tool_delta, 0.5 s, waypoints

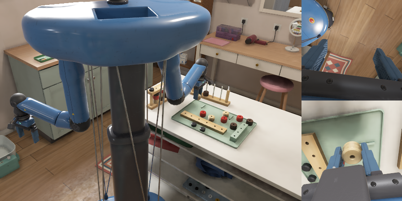R 318 873 1504, 0 100 0, 61 0 80, 39. L -623 904 1103, 0 100 0, -90 0 43, 94. Base. Camera 1768, 1 52 86, 100 -2 0

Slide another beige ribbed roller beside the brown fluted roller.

R518629439500500496462 L500500500 B500500500
